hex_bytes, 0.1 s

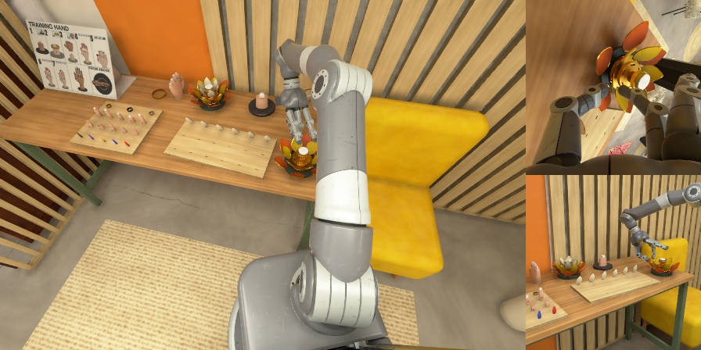R 129 676 648, 14 84 -53, 20 -55 -81, 16, tips 0 -21 176, 30 113 167, 0 18 178, -30 121 160. Base. Head -10 56. Camera 771, 0 83 56, 100 0 0

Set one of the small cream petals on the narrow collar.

7EF80077580284E789E59800800800800800800800800800800800800800800800800800
